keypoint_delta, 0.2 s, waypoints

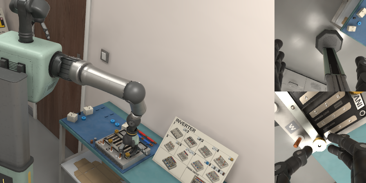R 109 1148 1315, 0 100 -1, 96 0 27, 27, tips 0 -24 145, 23 22 147, 0 21 147, -23 101 130. L -523 692 1795, 0 100 0, 94 0 -33, 126, tips 0 76 145, 23 -74 147, 0 -74 147, -23 -74 147. Base. Camera 1239, 7 49 87, 99 -14 0

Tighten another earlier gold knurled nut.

R502488504496499497503500504t500500500i500500500m500500500r500502498 L500500500 B500500500
